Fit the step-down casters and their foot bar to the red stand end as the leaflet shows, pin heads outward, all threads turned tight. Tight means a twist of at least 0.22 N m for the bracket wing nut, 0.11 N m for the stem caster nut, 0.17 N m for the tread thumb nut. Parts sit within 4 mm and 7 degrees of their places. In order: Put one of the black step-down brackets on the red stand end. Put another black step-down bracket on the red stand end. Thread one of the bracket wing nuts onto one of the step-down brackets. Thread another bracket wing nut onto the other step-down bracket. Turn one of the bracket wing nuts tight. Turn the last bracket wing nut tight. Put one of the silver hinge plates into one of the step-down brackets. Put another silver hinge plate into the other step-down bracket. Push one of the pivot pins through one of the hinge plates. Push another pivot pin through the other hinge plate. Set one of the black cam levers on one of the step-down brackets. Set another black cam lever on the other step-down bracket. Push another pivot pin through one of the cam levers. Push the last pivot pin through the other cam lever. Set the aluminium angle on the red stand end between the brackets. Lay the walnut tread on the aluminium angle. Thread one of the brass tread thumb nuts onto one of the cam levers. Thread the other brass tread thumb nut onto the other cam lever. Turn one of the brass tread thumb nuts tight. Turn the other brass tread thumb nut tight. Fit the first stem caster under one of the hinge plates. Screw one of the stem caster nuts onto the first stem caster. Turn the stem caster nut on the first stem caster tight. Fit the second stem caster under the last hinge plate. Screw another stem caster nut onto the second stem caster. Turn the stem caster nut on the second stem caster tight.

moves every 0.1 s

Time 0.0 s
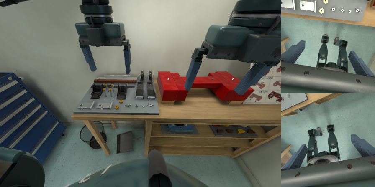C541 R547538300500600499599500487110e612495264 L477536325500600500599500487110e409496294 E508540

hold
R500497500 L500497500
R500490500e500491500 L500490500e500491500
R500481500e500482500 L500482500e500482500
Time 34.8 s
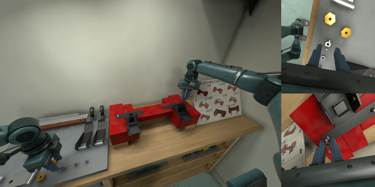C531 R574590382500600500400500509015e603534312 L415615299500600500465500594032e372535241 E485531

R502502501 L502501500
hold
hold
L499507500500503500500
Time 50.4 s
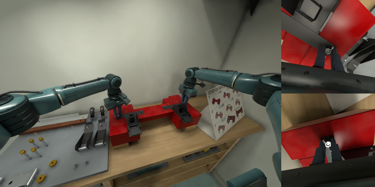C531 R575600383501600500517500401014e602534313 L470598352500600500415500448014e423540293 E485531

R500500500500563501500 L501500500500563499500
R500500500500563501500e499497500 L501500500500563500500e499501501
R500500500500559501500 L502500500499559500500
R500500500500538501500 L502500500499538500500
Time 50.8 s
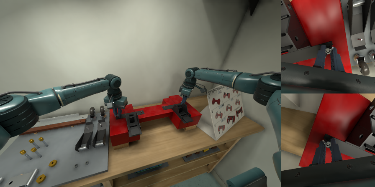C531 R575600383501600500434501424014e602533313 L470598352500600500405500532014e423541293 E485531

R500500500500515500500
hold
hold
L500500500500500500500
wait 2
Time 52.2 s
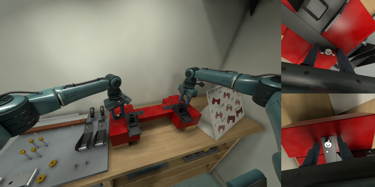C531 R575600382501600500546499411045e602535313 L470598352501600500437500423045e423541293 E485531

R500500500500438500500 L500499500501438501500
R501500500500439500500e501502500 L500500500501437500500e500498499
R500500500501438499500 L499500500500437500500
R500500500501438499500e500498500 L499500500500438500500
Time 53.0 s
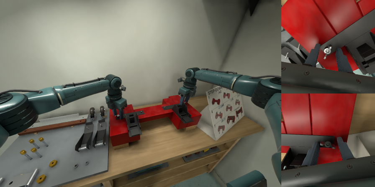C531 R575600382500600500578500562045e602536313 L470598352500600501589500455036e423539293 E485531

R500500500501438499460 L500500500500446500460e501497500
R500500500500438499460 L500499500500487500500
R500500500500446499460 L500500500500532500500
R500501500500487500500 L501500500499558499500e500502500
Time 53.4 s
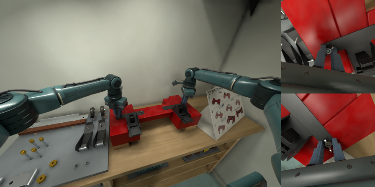C531 R575600382501600500512500599018e603538313 L470598352500600500590500456014e423539293 E485531

R501501500500532501500e500498500 L501500500500564500500
R501500500500557501500 L501500500500564500500
R500500500500562501500 L502500500500563500500
R500500500500562501500e500497500 L502500500499563500500e501503500
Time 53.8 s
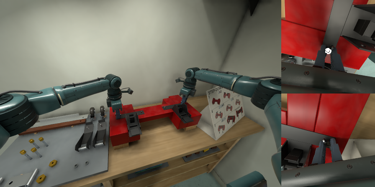C531 R575600382501600500578500563014e603537313 L470598352500600501521501402014e423540293 E485531

R500500500500562501500 L502500500499563500500
R500500500499562501500 L502500500499563500500e500501499
R500500500499562501500 L502500500499563499500
R500500500500562501500e499497500 L502500500499563499500e498501500
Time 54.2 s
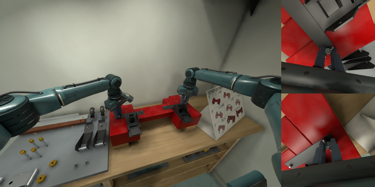C531 R575600382501600500598499480014e602536313 L470598352500600500437500422014e423540293 E485531

R500500500500562501500 L502500500500563499500
R501500500500563501500 L502500500500563499500
R501500500500562501500e499496500 L502500500500563500500e499500501
R501500500500562501500 L502500500500563500500
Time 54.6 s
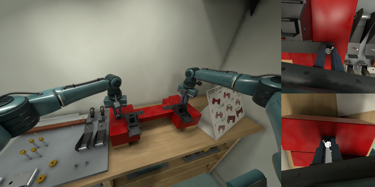C531 R575600382501600500546500411014e602535313 L470598352500600501400500500014e423541293 E485531

R501500500500562501500 L502500500499559500500
R501500500499562501500 L502500500499538500500
R501500500499562501500e499497500 L502500500500515499500
R501500500500562501500 L502500500500503499500
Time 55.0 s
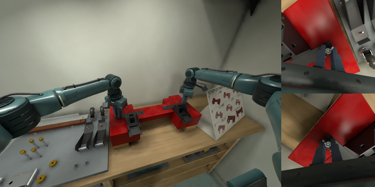C531 R575600383500600500461500408014e602535313 L470598352500600500410500544014e423542293 E485531

R501500500500558500500
R501500500500538500500
hold
R501500499500503500500
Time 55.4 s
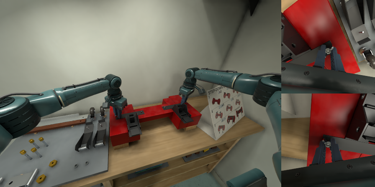C531 R575600383501600500425501434014e602534313 L470598352500600500410500544014e423542293 E485531

hold
hold
L500500500500500500500
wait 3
R501500499500475499531 L501500500501475500531
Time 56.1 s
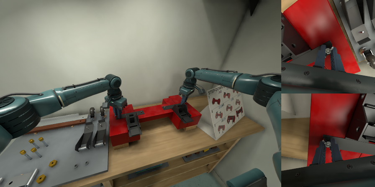C531 R575600382500600501425501434014e602534313 L470598352500600500410500544014e422542293 E485531

R501500499500450499500 L502500500501450500500
R500500500500438499500 L502500500500438500500e502497500
R500500501500439499500e499501501 L500500500500438500500
R499500500500439499500 L499499500501437500500
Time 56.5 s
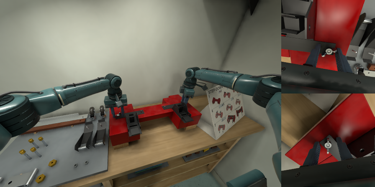C531 R575600382501600500492500400045e602535313 L470598352500600500405500468043e423540293 E485531

R499499500500438500500 L500499500501437500500
R500501499500438500500e501501499 L500501500500437500500
R501500501500438499500 L500500500500438500500
R500500500500438499500 L500500500500438500500
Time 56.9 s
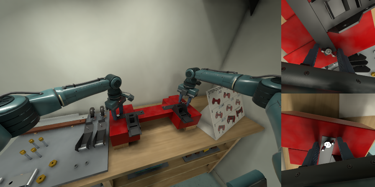C531 R575600382501600500572500431045e602536313 L470598352500600500465500406045e422541293 E485531

R499500500500438499500e500501500 L500500500500437500500e501498499
R500500500500439500500 L500501500500437500500
R500500500500438500500 L500500500501437500500
R500500500500438499500e501501500 L500500500501438500500e501498499
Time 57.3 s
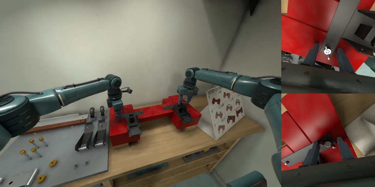C531 R575600382500600500599500512045e602537313 L470598352500600500552500415045e422541293 E485531

R500500500501438499500 L500500500500438500460
R500500500501438500500 L500500500500437500460
R501501500500438500460e500500500 L500500500500445500460e501496500
R500500500500439499460 L500500500500487500467
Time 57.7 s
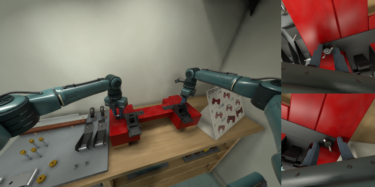C531 R575601382500600500554500584045e603538313 L470598352500600500599500483024e423540293 E485531

R500499500501446499460 L500499500500532500500
R500500500500487500464 L501500499500558500500
R501501500500532500500e499497501 L501500500500563500500
R500500500500557500500 L501500500499563500500
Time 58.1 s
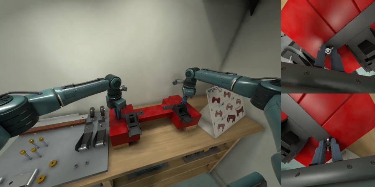C531 R575600382501600500534500594015e603538313 L470598352500600501570500429014e422541293 E485531

R500500500500561501500 L501500500499563500500e501500500
R500500500500562501500 L501500500499563500500
R500500500500562501500 L501500500500563500500
R500500500499562501500e499497500 L501500500499563500500e501501500
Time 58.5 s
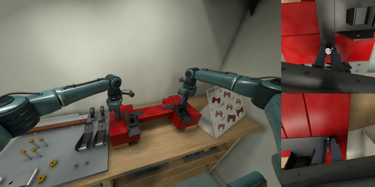C531 R575600382501600500594499534015e603537313 L470598352500600500488500401014e423541293 E485531

R500500500499562501500 L501500500499563500500
R501500500500562501500 L501500500499563499500
R501500500500562501500e500498500 L501500500500563499500e498500501
R501500500500562501500 L501500500500563499500
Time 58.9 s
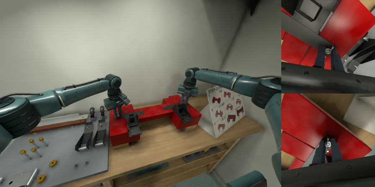C531 R575600382501600500586500449015e603536313 L470598352500600500415500448014e423542293 E485531

R501500500500562501500 L501500500500563500500
R501500500500562500500e500497499 L501500500500562500500
R501500500500562500500 L502500500500558500500
R501500500499562501500 L502500500499538500500
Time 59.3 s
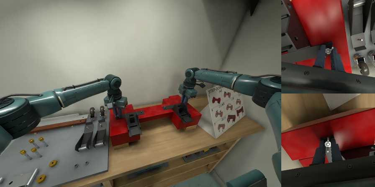C531 R575600382501600500515500401015e602535313 L470598352500600501405500531014e422543293 E485531

R501500500499562501500e500499499 L502500500500516500500
R501500500500562501500
R501500499500558500500e499495501
R501500499500537500500e499496501 Le501497500
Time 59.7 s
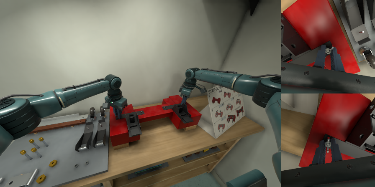C531 R575601383500600500434500425014e602535313 L470598352500600500410500544014e422543293 E485531

R501500499500515500500
hold
hold
L500500500500500500500
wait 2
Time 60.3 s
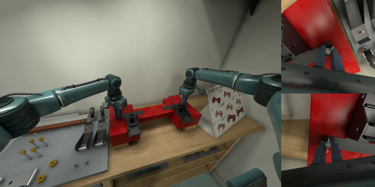C531 R575600382500600501425501434014e602534313 L470598352500600500411500545014e422542293 E485531

hold
R501500499499475499531 L501500500500474500531
R501500499500450499500 L502500500500449500500
R501500500500438499500e500501500 L502500500500438500500e502498499
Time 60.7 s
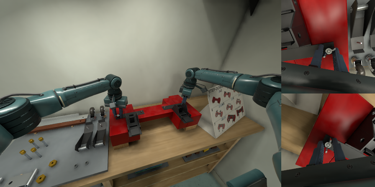C531 R575600382500600500460500408027e602535313 L470598352500600500400500501029e423542293 E485531

R500500500500437499500 L500500500501438500500
R499500500500437499500 L499499500501438500500
R499500500500437499500 L499500500501437500500e499499500
R500500500500437500500 L500500500500437500500
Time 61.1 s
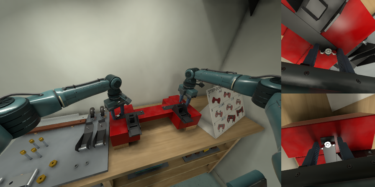C531 R575601382501600500547500412045e602537313 L470599352500600501436500423045e422543293 E485531

R500500500500437500500 L500500500500437500500e501497500
R501501500500437499500e500503499 L500501500500437500500
R500500500501437499500 L500499500501437500500
R499499500501437500500 L500499500501438500500
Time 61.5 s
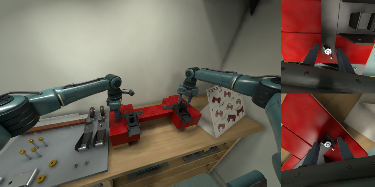C531 R575600382501600500598499481045e602536313 L470598352500600501520501402045e423541293 E485531

R500500500500438499500e500501500 L500500500500438500500e500498499
R501500500500438499500 L501501500500437500500
R500500500500437499460 L500500500500437500460e501495500
R500501500500437499460 L500500500500438500460
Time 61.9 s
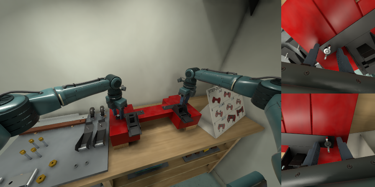C531 R575600382501600500576499565038e603537313 L470598352500600500589500455039e423540293 E485531

R500500500500445500460e500498499 L500499500501445500460
R500500500500487500466 L500500500500487500465
R500499500500533500500 L499500500500532500500
R500500500500558500500 L501500500499557500500e501500500
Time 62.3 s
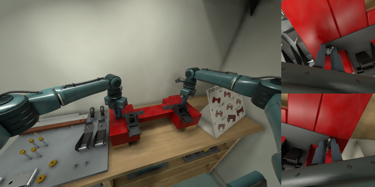C531 R575600382501600500576499565014e603537313 L470598352500600500590500456014e423540293 E485531

R500500500500563501500 L501501499500563500500
R500500500500563501500 L501500499500564500500
R500500500500562501500e499496501 L501500500499563500500
R500500500500563501500 L501500500499563500500
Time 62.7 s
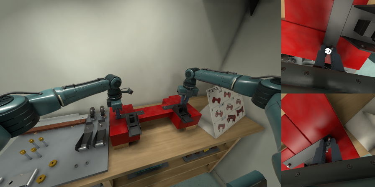C531 R575600382501600500598499482014e603537313 L470598352500600500521500402014e423541293 E485531

R501500500500563501500 L501500500499563500500e501500500
R501500500500563501500 L501500500500563500500
R501500500500563501500 L501500500500563500500
R501500500500563501500e499496500 L501500500499563500500e499501501
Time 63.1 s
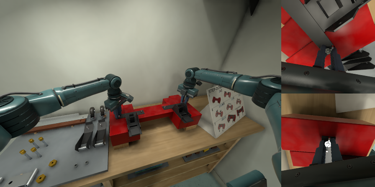C531 R575600382501600500548500412014e603536313 L470598352500600501437500422014e423541293 E485531

R501500500499563501500 L501500500499563500500
R501500500499563501500 L501500500499563500500
R501500500500562501500 L501500500500562500500e499502500
R501500500500563500500 L501500500500563499500
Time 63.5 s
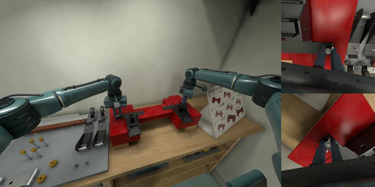C531 R574601382500600500461500408014e602536313 L470599352500600500400500500014e422543293 E485531

R501500499500559500500e500499500 L502500500499559499500e501499500
R501500499500538500500 L502500500500538500500
R501500499499515500500 L502500500500515500500
hold
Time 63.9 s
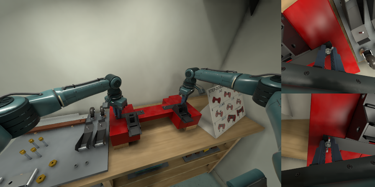C531 R575600383501600500425501434014e602535313 L470598352500600500410500544014e423542293 E485531

R501500499500500500500
hold
hold
R500500500500500500500 L500500500500500500500
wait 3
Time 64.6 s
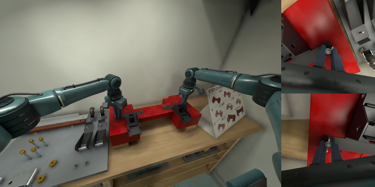C531 R574600383501600501424501435014e602535313 L470598352500600500410500544014e422542293 E485531

R501500499500475500531 L502500500500475500531
R501500499500450499500 L502500500501450500500
R501500499500438499500e500501500 L501500500501438500500e499498501
R500500500500437499500 L499500500501437500500
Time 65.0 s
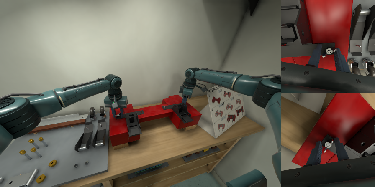C531 R575601382501600500471500404036e602536313 L470598352500600500401500490036e422542293 E485531

R500499500500437500500 L499500500500437500500
R500500500500437499500 L500501500500438500500e501498500
R500500500500437499500e500499499 L501500501501438500500
R499500500500438499500 L500499500501438500500
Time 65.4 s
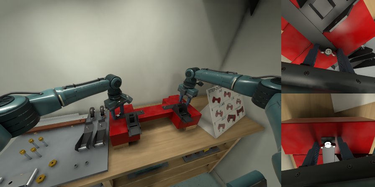C531 R575600382501600500557500418045e602536313 L470598352500600500445500416045e423541293 E485531

R500500500500438500500 L500500499500437500500
R500501500500437500500 L500500500500437500500e501498500
R501501500500437499500 L500500501500437500500
R500499500501437499500e500498500 L500500500501437500500
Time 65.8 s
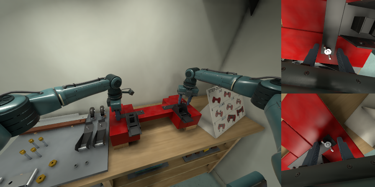C531 R575600382501600500600499492045e602538313 L470598352500600500531500405045e423540293 E485531

R500500500500437499500 L499500500501437500500
R500500500500438499460 L500500500501438500460e501497501
R500500500500438500460 L500500500500438500460
R500500500500446500460 L500500500500446500460
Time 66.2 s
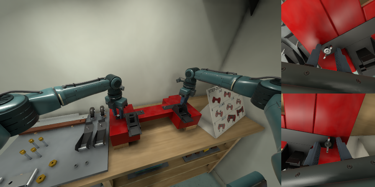C531 R575600382500600500568500573036e603538313 L470598352500600500594500465031e423540293 E485531

R500500500500487500464 L500500500500487500500
R500500500500532500500e500497500 L500500500500532500500e499500499
R500500500500557500500 L502500499500557499500
R500500500500562500500 L501500499499563500500e500501500
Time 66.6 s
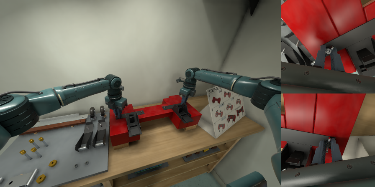C531 R575601382501600500583500556014e603538313 L470598352500600501585500447014e422541293 E485531

R500500500500563501500 L501500499499564500500
R500500500500563501500 L501500500499564500500e501501500
R501500500500563501500e500499500 L501500500499563500500
R501500500500563501500 L501500500499563500500
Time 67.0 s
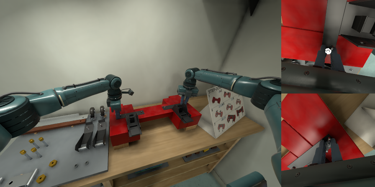C531 R575601382501600500596499471014e603537313 L470598352500600500510500401014e423541293 E485531

R501500500499563501500e499497500 L501500500500563499500e498501500
R501500500499562501500 L501500500500563499500
R501500500500562501500 L501500500500563500500
R501500500500563500500e500497500 L501500500500562500500e502501500
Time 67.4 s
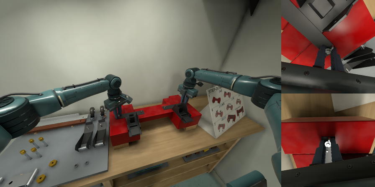C531 R575601382500600500537500407014e603537313 L470598352500600500428500430014e422542293 E485531

R501500500500563501500 L501500500500562500500
R501500500500563501500 L501500500499563500500
R501500500499563501500e500496499 L501500500499563500500e502500499
R501500499499559500500 L502500500500559500500
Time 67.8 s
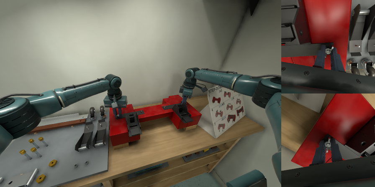C531 R575600383500600500451500413014e602536313 L470598352500600500401500512014e423542293 E485531

R501500499499538500500 L502500501500538500500
R501500499500515500500 L502500500500515500500
hold
hold
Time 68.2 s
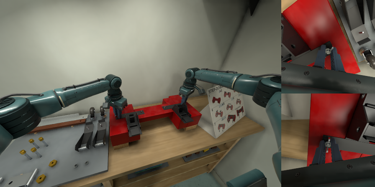C531 R575601383500600500424501435014e602535313 L470598352500600500410500544014e423542293 E485531

L500500500500500500500
hold
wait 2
R501500499500475499531 L501500500501475499531
R501500499500450499500 L502500500501450499500
